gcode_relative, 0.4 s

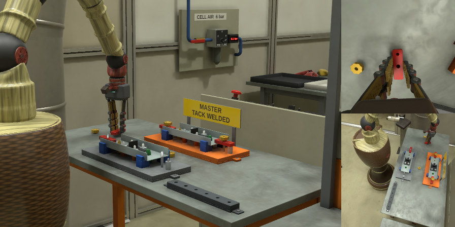R 534 390 29, 0 0 -100, 56 -83 0, 23. Base. Camera -264 -1592 530, 45 87 -20, 89 -46 0

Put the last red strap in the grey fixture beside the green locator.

G91 G1 X-0.7 Y-0.7 Z35.3 A0.0 B0.0 C0.0 S15.6
